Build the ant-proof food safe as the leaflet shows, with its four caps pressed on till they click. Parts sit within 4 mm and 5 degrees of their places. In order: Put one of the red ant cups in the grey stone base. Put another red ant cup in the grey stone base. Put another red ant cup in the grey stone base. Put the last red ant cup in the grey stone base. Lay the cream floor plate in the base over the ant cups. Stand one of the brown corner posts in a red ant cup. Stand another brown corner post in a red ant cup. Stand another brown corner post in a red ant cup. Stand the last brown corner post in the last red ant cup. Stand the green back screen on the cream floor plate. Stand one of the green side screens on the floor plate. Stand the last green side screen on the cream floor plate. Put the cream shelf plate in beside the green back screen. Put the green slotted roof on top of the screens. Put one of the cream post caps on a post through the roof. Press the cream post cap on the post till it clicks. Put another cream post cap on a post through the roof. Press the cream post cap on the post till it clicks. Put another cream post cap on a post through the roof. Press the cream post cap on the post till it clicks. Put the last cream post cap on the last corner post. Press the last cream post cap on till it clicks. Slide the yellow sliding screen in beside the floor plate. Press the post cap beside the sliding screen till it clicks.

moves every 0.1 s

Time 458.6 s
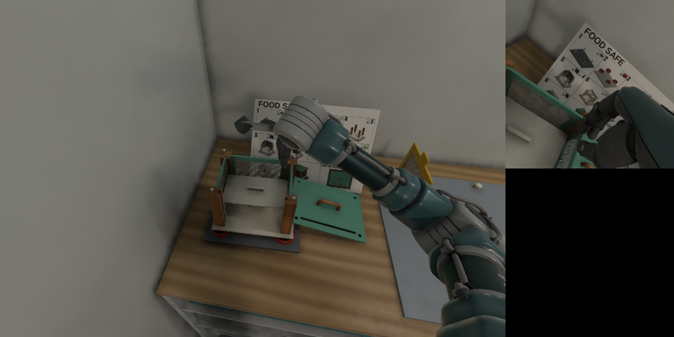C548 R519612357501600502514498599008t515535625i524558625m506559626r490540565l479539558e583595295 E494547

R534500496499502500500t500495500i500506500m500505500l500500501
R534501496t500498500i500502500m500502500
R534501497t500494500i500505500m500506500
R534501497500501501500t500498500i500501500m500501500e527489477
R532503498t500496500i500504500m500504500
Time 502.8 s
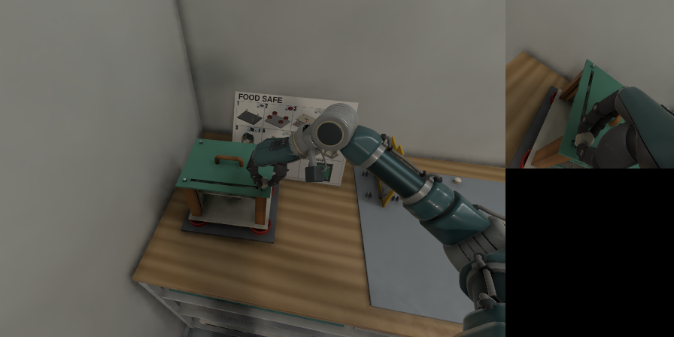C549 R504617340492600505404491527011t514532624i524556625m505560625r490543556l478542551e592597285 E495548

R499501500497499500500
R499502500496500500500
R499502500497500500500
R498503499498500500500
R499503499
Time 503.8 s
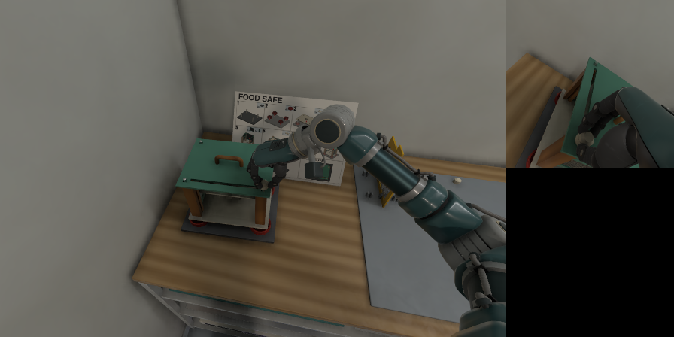C549 R504620341492600499404492527011t514532624i524556625m505560625r490543556l478542551e590597286 E495548

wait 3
R498500498
R498501498
hold
R499502498
R499502498
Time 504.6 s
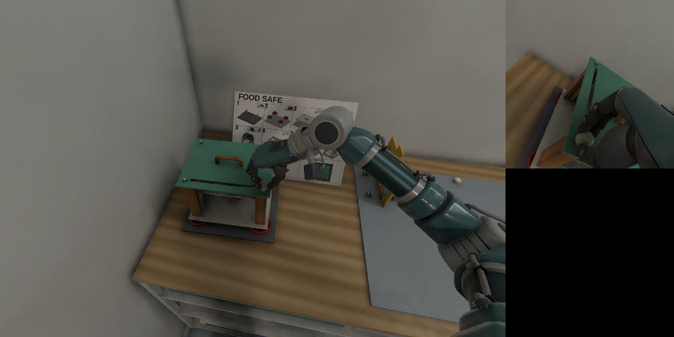C549 R504621341492600499404492527011t514532624i524556625m505560625r490543556l478542551e590598286 E495548

R499503498
R499502499
R499503499
Rt499510497m501492497
hold
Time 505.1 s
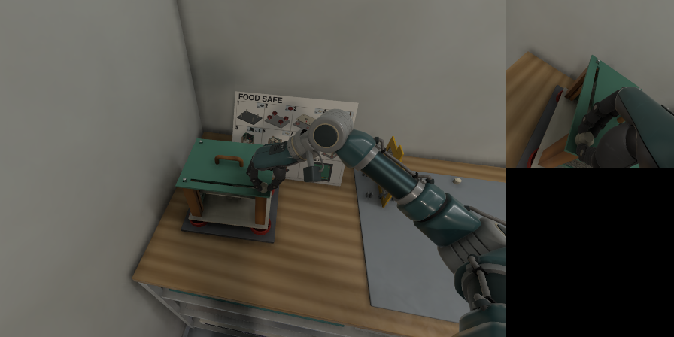C549 R504622341492600499404492527011t514532624i524556625m506560625r490543556l478542551e590598285 E495548

hold
R498500498
R498501499t500510497m500493497
R499502499
R499502500
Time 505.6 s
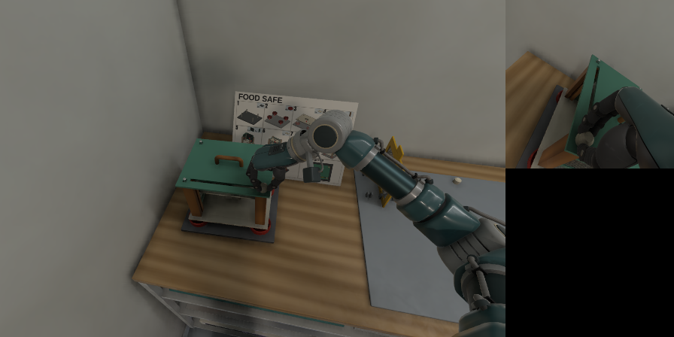C549 R504623341492600499404492527011t514532624i524556625m507561625r490543556l478542551e590599285 E495548

R499502499
R499502499
hold
hold
R499502499t502517495i498494498m499488495r500500501l501499501
R499502498t503525490i497490495m499484492
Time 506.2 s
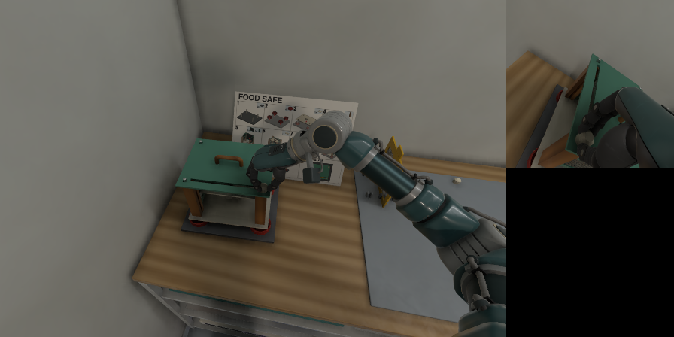C549 R504623341491600499404492527010t514533624i524555625m507561625r490543556l478542551e590599285 E495548

R499502498t503526490m499483492
R499503498t504526490i498489496m499482492r499501499
Rl500501499
R499504498
R499505498
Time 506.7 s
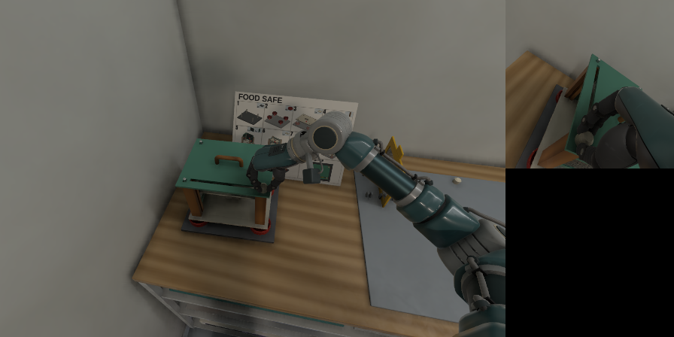C549 R504623341491600500404492527010t515532624i525554625m509560626r489543556l478542551e590599285 E495548

R499506498
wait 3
R499504498t503522492i497493497m497486493
R499503498t503517494i498496498m497488494
R499502498t503514496i498497499m497489496
R499501498t503512497i499498499m499490496
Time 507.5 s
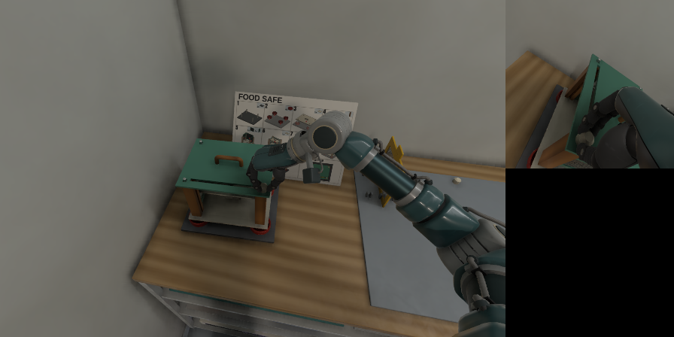C549 R504623341491600500404492527010t515532624i524555625m506560626r489543556l478542551e590599285 E495548

R499500498t503510497m499491496
R499499498i499498499
R499498498t502509498m500492497
R499497499t502508498i499498499
Rt501508498
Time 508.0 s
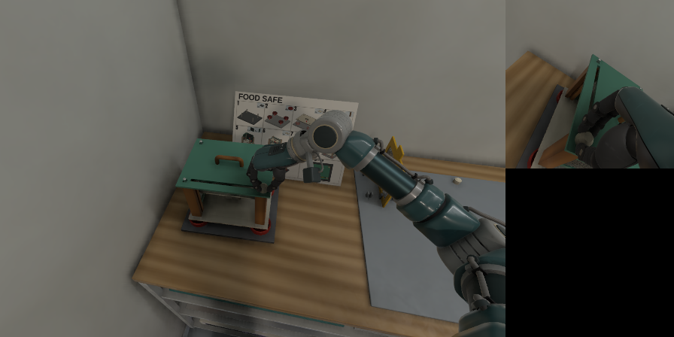C549 R504623341492600499404492527011t516532624i524556625m506560626r489543556l478542551e590599285 E495548

hold
Rt500507498
Rr500500501l500499501
Ri499498500m499493497
R499497498
R498496499
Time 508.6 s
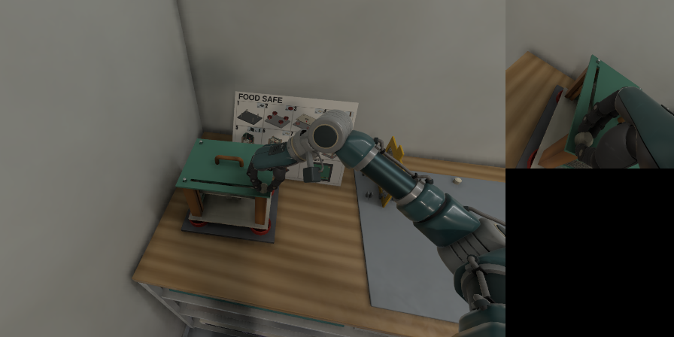C549 R504622341492600499404492527012t516531624i524557626m506560626r490543557l478541552e590598285 E495548

R499496499l501500500
Rt500506498i500498499m500494497r500499500
Rt499505499m500495498r500499501l501500501
R499499499r500499502
Rt499506499i500499500l500499502
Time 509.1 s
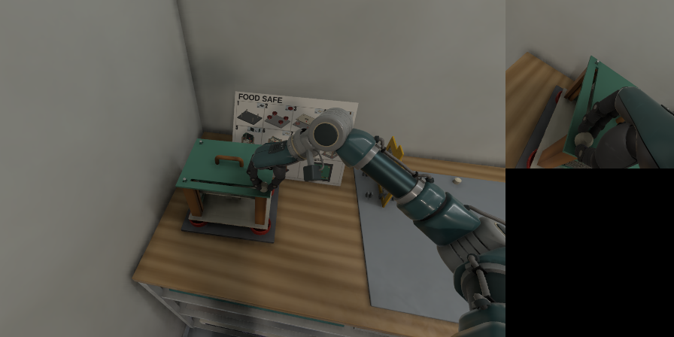C549 R504621341492600499404492527013t516530625i524557625m506559625r490542558l479541553e590598286 E495548

hold
hold
hold
R499500498
R498500498
hold
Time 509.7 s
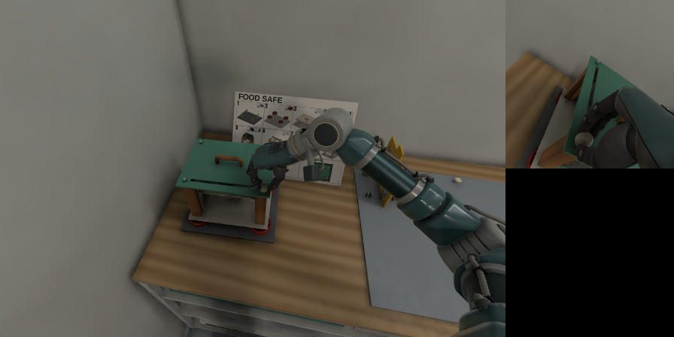C549 R504621341492600499404492527013t516530625i524557626m506559625r490542559l479540554e590598286 E495548

hold
hold
R499498499
R499497499
R498496499
R498495499
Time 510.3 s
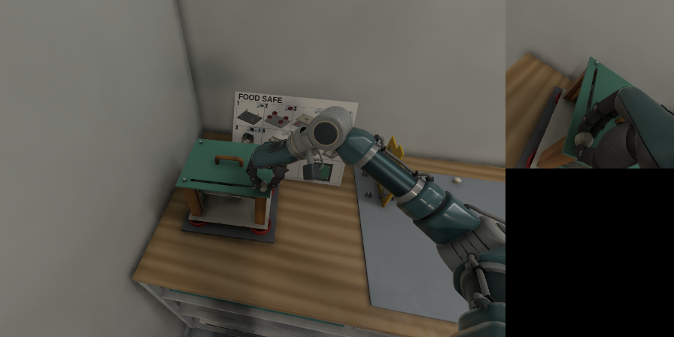C549 R503620341492600499404492527013t516530625i524557626m506559625r490542559l479540554e590598286 E495548

R498495499
R499496499t498506498r500500501
hold
hold
R500501498
